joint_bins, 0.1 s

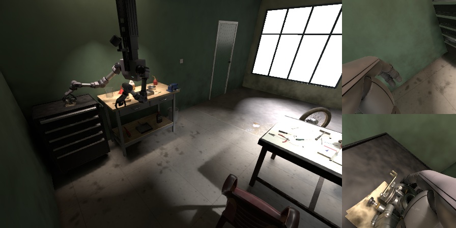R joints 34 34 66 26 -66 4, 612 -576 270, 0 0 -100, 96 -29 0, 96, tips 15 -19 120, 27 118 118, 5 116 121, -16 110 120, -40 102 103. L joints 18 10 124 20 -104 -5, 500 273 347, 0 0 -100, -96 29 0, 70, tips 14 -4 124, 24 -89 125, 5 -89 125, -11 -40 66, -27 -38 59. Torso joints 563. Base. Camera 1440 1503 1037, -74 -48 -47, -54 84 0

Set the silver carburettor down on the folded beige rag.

128 128 128 128 128 128 255 128 128 128 128 128 128 128 128 128 128 129 127 127 129 127 128 128 128 128 128 128 186 128 128 128 128 128 128 128 128 128 128 128 128 128 128 128 128 128 128 128
